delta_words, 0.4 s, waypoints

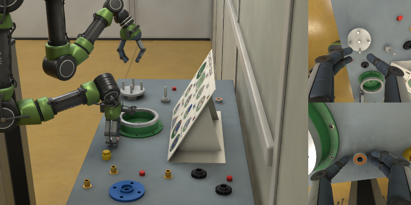R -158 835 1625, 0 100 0, -16 0 -99, 51, tips 0 -34 145, 12 34 146, -12 34 146. L -109 678 2054, 0 100 0, 97 0 -25, 32, tips 0 25 145, 12 -24 146, -12 -24 146. Base. Camera 852, -1 39 92, 100 2 0

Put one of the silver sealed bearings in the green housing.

R right 0 close 13t500508500i500493500m500493500 L right 0t500500500i500500500m500500500 B500500500
